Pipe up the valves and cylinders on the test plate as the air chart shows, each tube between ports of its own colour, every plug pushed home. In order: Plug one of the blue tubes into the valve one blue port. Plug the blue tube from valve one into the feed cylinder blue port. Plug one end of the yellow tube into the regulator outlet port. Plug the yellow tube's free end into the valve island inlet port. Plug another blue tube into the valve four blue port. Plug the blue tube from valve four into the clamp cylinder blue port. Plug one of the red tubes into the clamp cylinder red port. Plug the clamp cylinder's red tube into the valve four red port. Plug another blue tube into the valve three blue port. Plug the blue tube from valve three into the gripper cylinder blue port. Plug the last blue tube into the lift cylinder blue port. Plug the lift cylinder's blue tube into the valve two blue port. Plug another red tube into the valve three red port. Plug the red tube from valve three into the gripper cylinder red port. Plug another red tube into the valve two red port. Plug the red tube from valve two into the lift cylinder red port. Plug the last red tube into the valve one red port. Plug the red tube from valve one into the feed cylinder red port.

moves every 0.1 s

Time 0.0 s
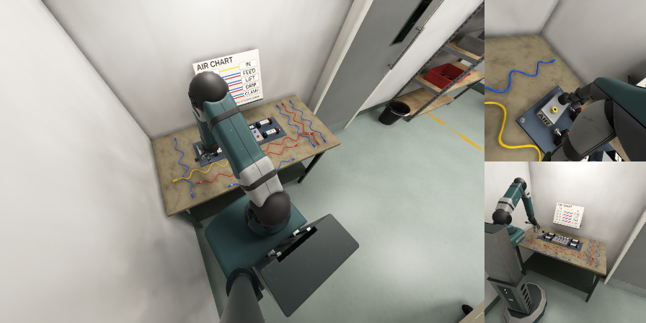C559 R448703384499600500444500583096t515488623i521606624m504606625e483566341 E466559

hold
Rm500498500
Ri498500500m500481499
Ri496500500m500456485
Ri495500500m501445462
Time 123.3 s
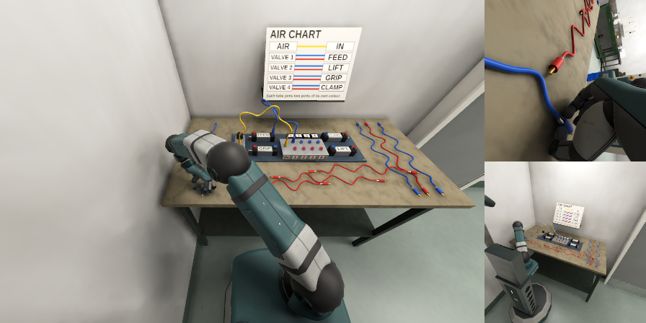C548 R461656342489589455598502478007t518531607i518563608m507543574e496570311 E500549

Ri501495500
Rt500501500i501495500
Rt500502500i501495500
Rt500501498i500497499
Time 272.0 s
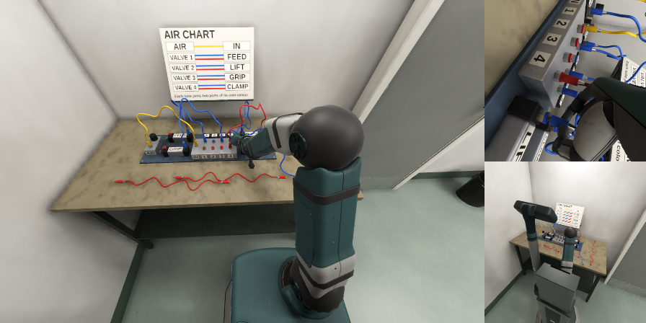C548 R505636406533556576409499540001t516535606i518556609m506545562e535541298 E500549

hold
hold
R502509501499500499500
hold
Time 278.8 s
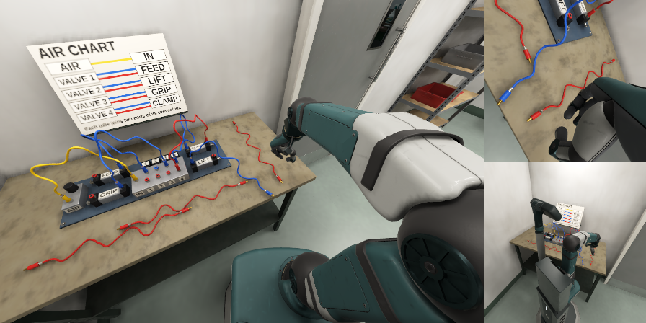C548 R545614353542590489441537572007t518531607i518563608m506543574e547532255 E500549

B500500415
B500500413
B500500412
B500500411
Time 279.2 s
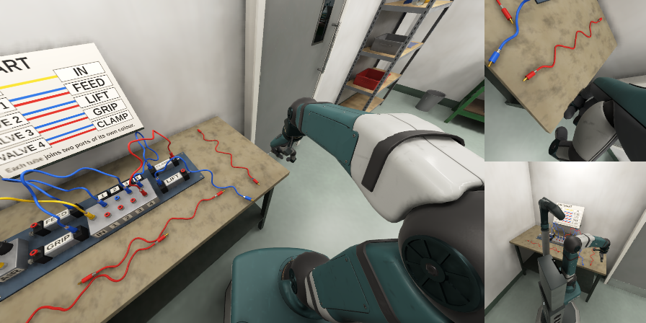C548 R545614353542590489441537572007t518531607i518563608m506543574e547532255 E500549

B500500411
B500500411
B500500413
B500500415
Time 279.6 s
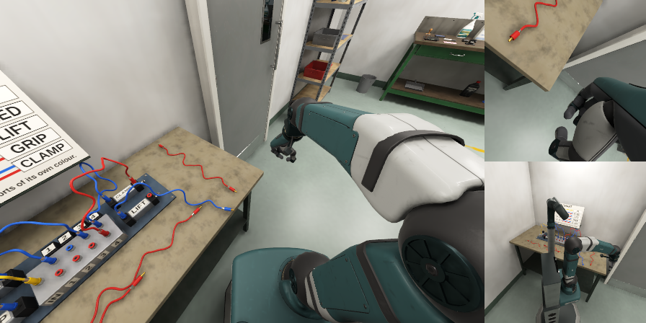C548 R545614353542590489441537572007t518531607i518563608m506543574e548532255 E500549

B500500418
B500500421
B500500426
R500500500 B500500431
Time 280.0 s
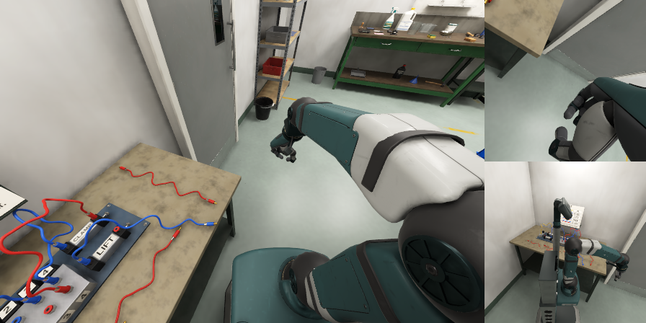C548 R545614353542590489441537572007t518531607i518563608m506543574e547532255 E500549

B500500437
B500500442
B500500448
R500500500 B500500455
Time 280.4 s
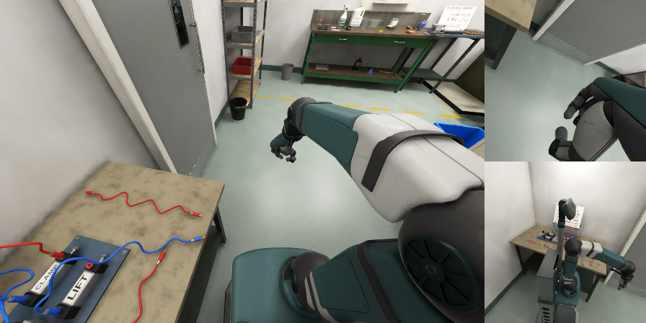C548 R545614353542590489441537572007t518531607i518563608m506543574e548532255 E500549

B500500463
B500500470
R500500500 B500500478
B500500486
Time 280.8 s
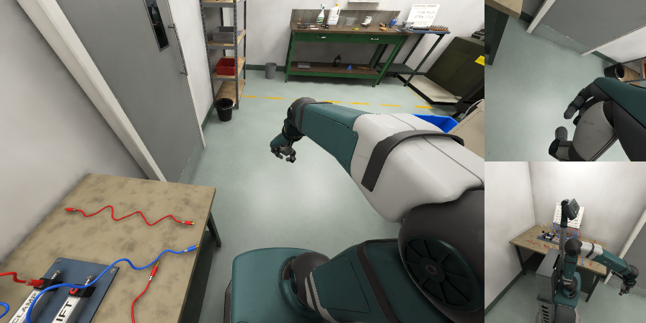C548 R545614353542590489441536572007t518531607i518563608m506543574e547532255 E500549

R499500500 B501500494
B508500498
B522500500
B539500501
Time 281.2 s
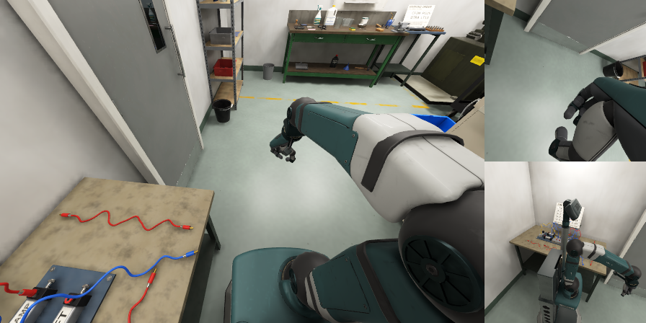C548 R545614353542590490441536572007t518531607i518563608m506543574e548532254 E500549

B550500501
B553500500
B548500500
B537500500
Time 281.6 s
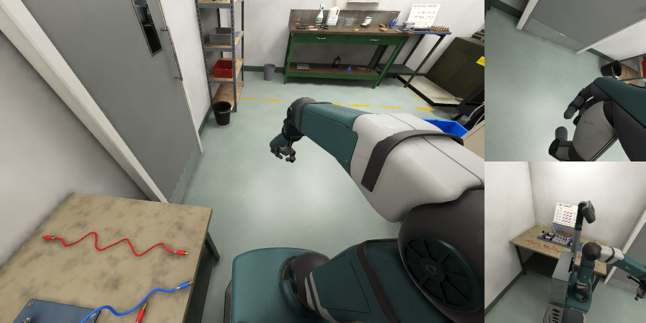C549 R545614353542590489441537572007t518531607i518563608m506543574e548532253 E500549

R500499499 B520500500
B506500502
B499500508
B499500516
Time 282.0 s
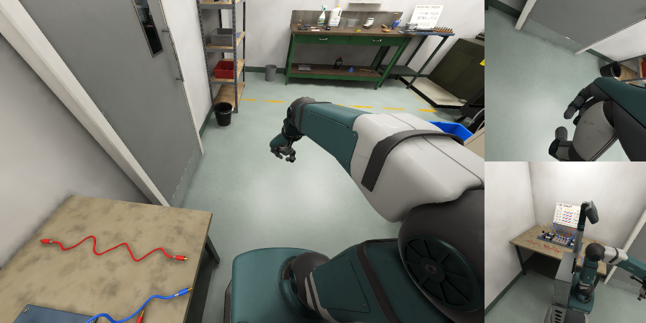C548 R545614353542590489441536572007t518531607i518563608m506543574e548532256 E500549

B500500525
B500500532
B500500540
B500500546
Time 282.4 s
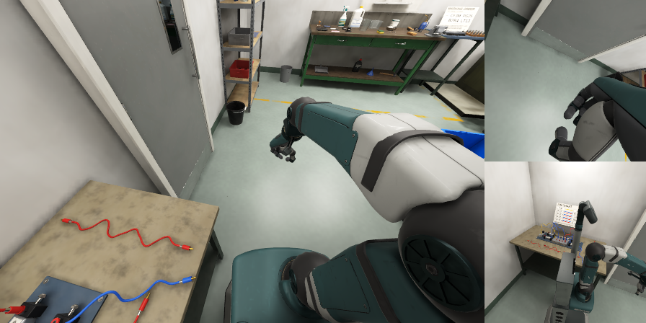C548 R545614353542590489441536572007t518531607i518563608m506543574e548532255 E500549

R499500500 B500500553
B500500559
B500500565
B500500570
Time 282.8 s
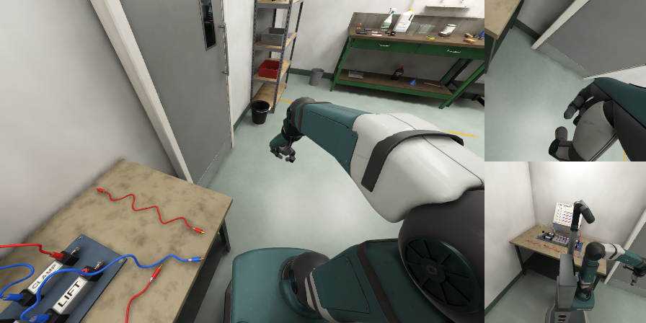C548 R545614353542590489441536572007t518531607i518563608m506543574e548532255 E500549

B500500575
B500500579
R499500500500499500500 B500500582
B500500585
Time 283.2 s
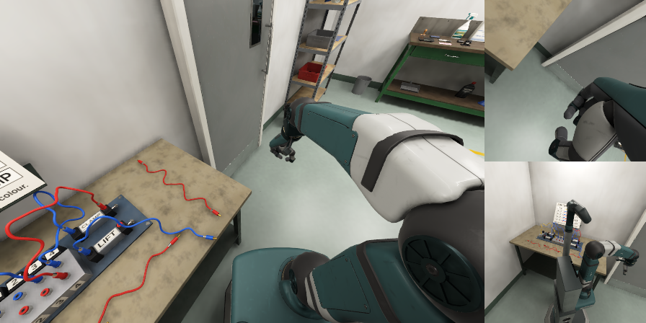C548 R545614353542590489440537571007t518531607i518563608m506543574e548532255 E500549

B500500588
B500500589
B500500589
B500500589
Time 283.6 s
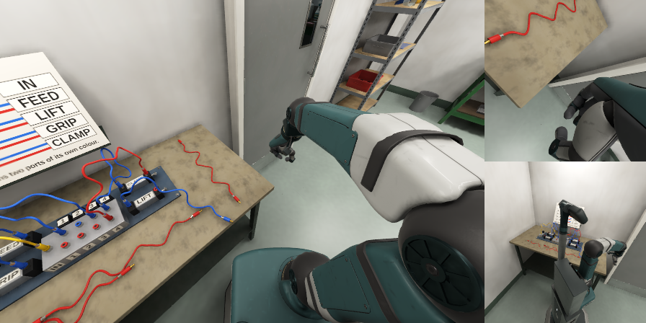C548 R545614353542590489440537571007t518531607i518563608m506543574e548532255 E500549

B500500588
B500500587
B500500585
B500500582
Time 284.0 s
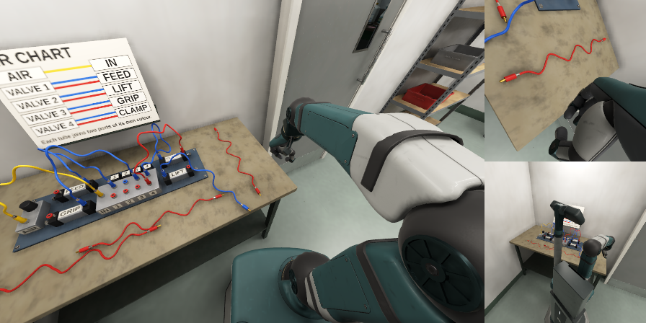C548 R545614353542590489440537571007t518531607i518563608m506543574e548532255 E500549

B500500578
B500500574
B500500570
B500500564
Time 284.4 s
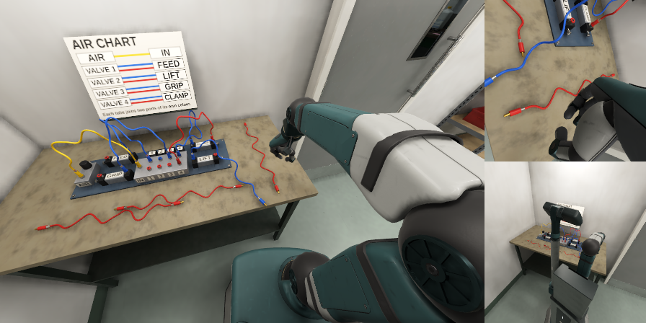C548 R545614353542590489440537571007t518531607i518563608m506543574e548532255 E500549

B500500558
R501500500 B500500552
B500500545
B500500538
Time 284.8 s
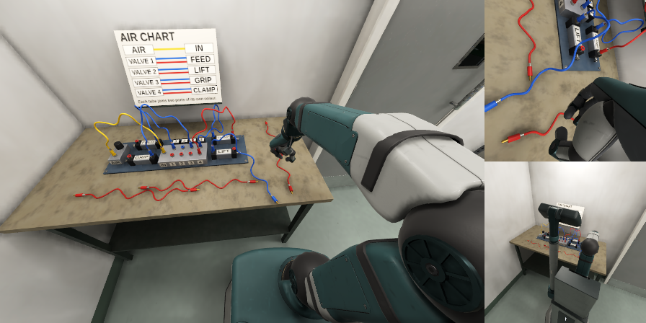C548 R545614353542590489440537571007t518531607i518563608m506543574e548532255 E500549

B500500530
B500500523
R500500500500501500500 B500500515
R501500500
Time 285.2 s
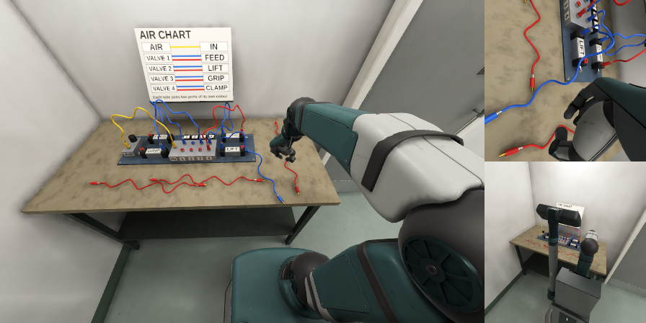C548 R545614353542590489440537572007t518531607i518563608m506543574e548532255 E500549

hold
hold
hold
R499505498494492497500t500496500i500504500
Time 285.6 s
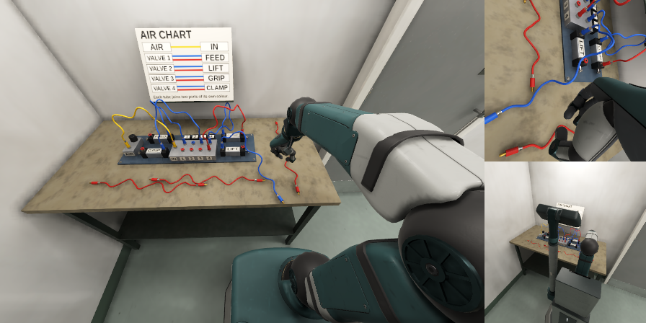C548 R545614353543590489440537571008t518531607i518563608m506543574e548532255 E500549

R498511495487483495500t499494501i499506500
R497517494482477494500t499495500
R497519493480475494500
R498520492479473496500t500499499
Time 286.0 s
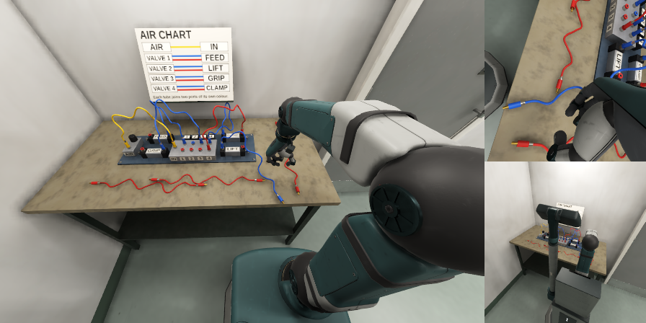C548 R544621350555582483426557537016t517525607i517569608m506543574e547532266 E500549

R499520492478473497500
R498520492478473499500
R498519492478473501500
R498518492478473502500
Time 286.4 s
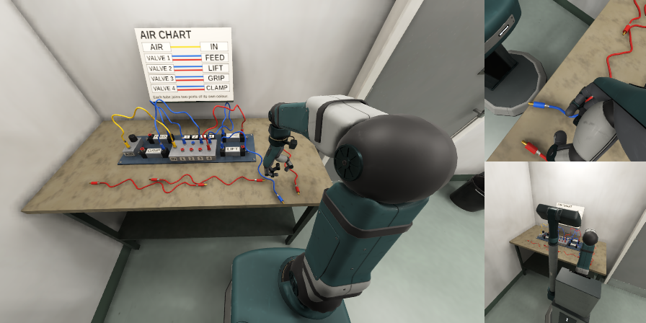C548 R544628346562576482422561487016t517525606i517569608m506543574e545534281 E500549

R498517491477473504500
R498517492477474506500
R498517492477475507500
R497516492477476509500
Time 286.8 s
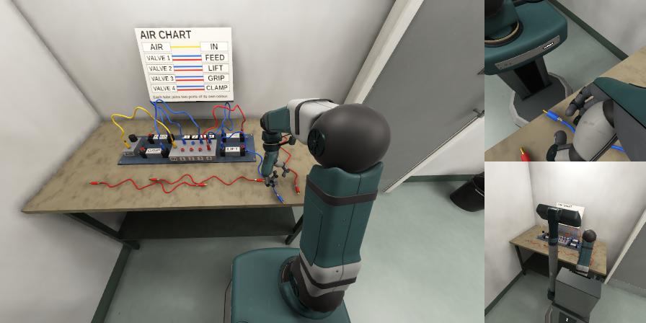C548 R543635343563576481431543442016t517525606i517569608m506543574e542539295 E500549

R496516491477477510500
R496519491477478511500
R496522492477480512500
R498523493483486509500
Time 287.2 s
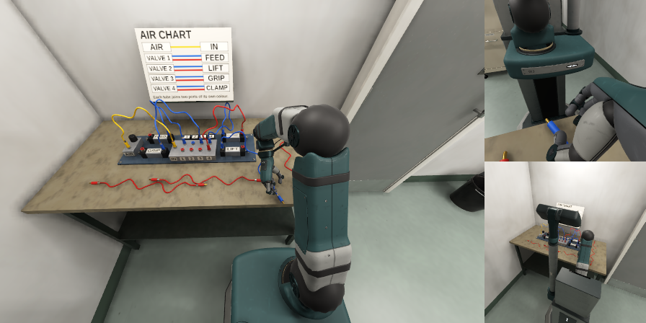C548 R541642340558578475446513417016t517525606i517569608m506543574e538546308 E500549

R500521495490493506500
R502513497
hold
hold
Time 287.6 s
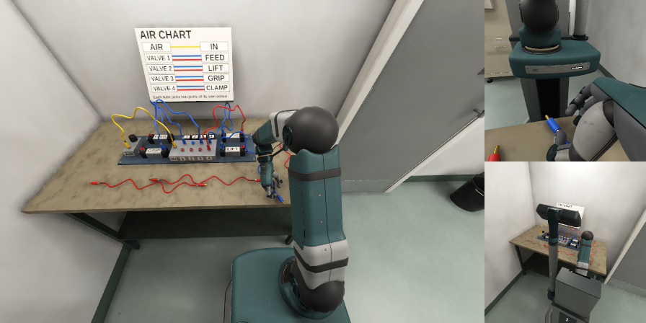C548 R541648338555578471451503413016t517525606i517569608m506543574e537550313 E500549

hold
R502507498
R503514496500501500500
R504517495
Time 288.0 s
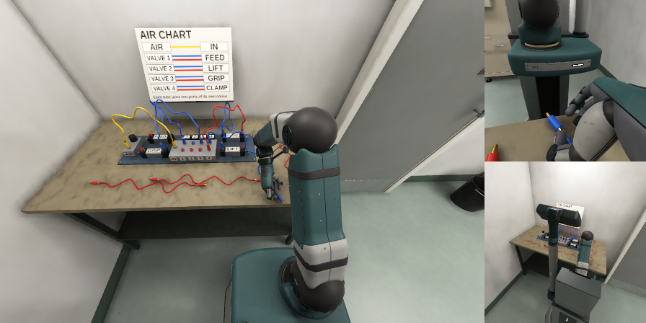C548 R542651337555578471451503413016t517525606i517569608m506543574e537551314 E500549

R504516495501501500500
R504514496501501500500
R503510498
R501505500
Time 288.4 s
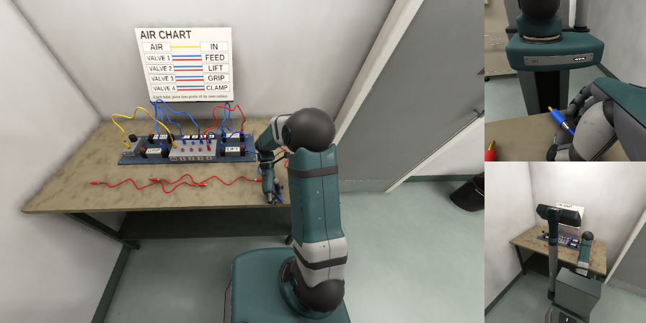C548 R543656336555578471449503414016t517525606i517569607m506543574e538552316 E500549

R500503500500500500500
hold
hold
Rt500505500i500496501
hold
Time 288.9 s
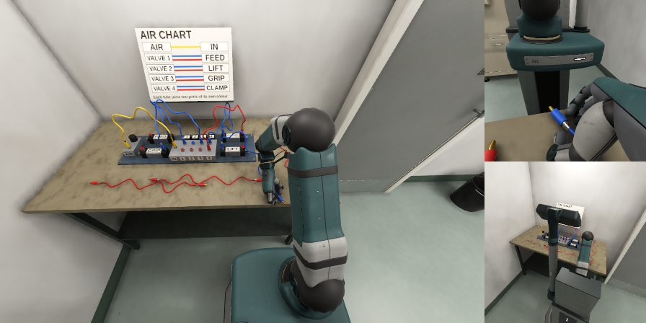C548 R544656336554579470449503414015t517526606i517569607m506543574e538553317 E500549

hold
Ri500496501
Ri500496501
Rt500497500i500496501
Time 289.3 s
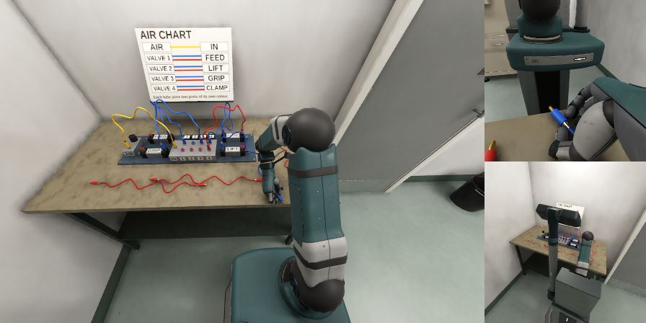C548 R544656336554579470449503414008t517530606i518563607m506543574e538553317 E500549

Rt500496500i500496501
Ri500496501
Ri500496501
Ri500496501
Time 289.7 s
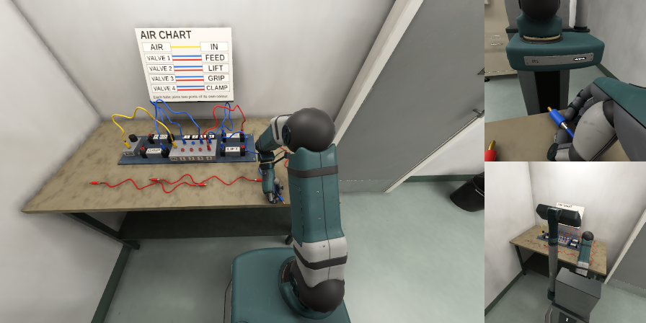C548 R544656336554579471449503414010t517527606i518559607m506543574e538553317 E500549

Ri500496501
Ri500496501
Ri500496500
Ri500496500
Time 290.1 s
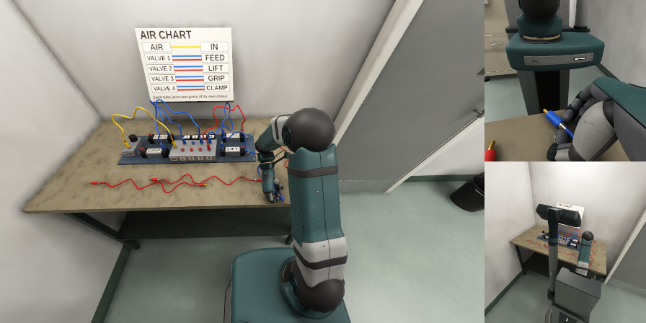C548 R544657336555579471449503414007t517526606i519554607m506543574e538553317 E500549

Ri500496500
Ri500496500
Ri500499500
Rt500509498i501494497m500500499
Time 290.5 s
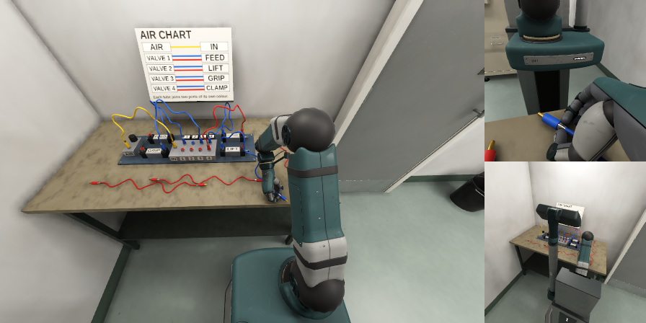C548 R543657336555579471449503414006t517527606i519551607m506543574e538553317 E500549

Rt501517494i503487491m500500497
Rt502524489i504482486
Ri504483487m500500497
Rt501516493i503485490m500500497
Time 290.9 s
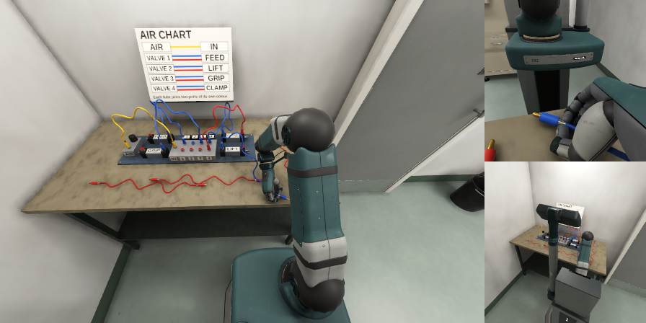C548 R543657336555579471449503414000t518534605i520550607m506544572e538553317 E500549

Rt502518491i504482488
Rt503520488i505480484m500500497
Rt503521486i505479482m500500497
Rm500500497
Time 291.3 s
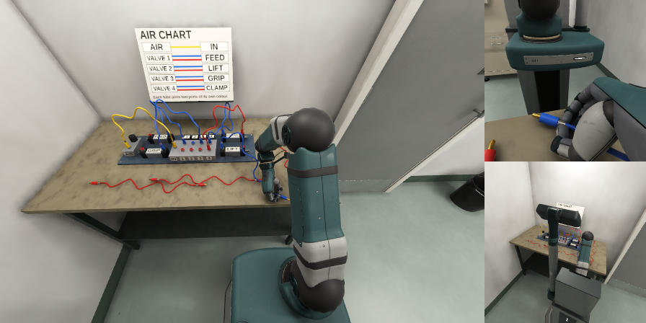C548 R543657336555579471449503414000t518534606i519550607m506545569e538553317 E500549

R500497500m500500497
R500490500t503521486i505478482m500500497
R500482500t503520487i505479483m500500497
R500476499t502516490i504482487m500500497
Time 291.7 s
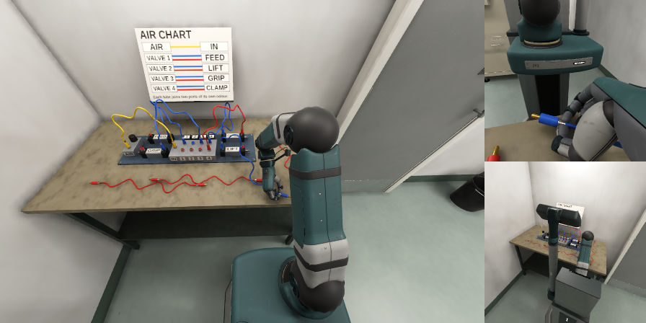C548 R544652336554579471449503414000t517535606i519551608m506545566e538551315 E500549

R500476500t501512493i503485490m500500497
R500480500t502510494i503487491m500500497
R500487500i503487491m500501498
hold
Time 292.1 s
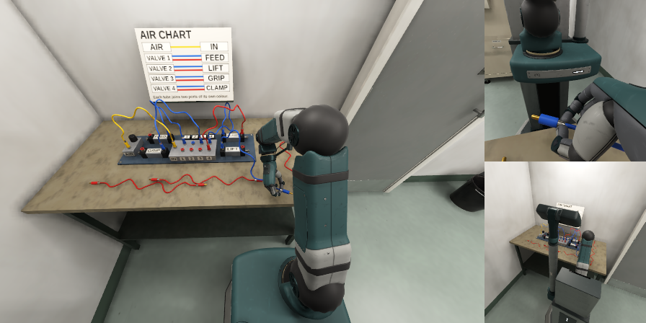C548 R544645336554579471449503414000t517534607i519551608m506545562e539547310 E500549

hold
hold
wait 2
R499500500
hold
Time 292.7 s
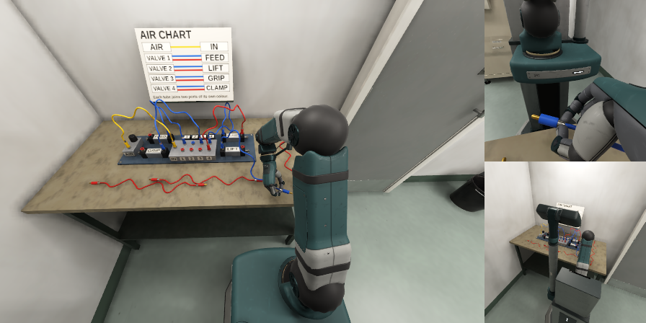C548 R543645336555578471449503414000t517534607i519551608m506546562e539547310 E500549

hold
hold
R494492502503500499500
R486484506508499497500
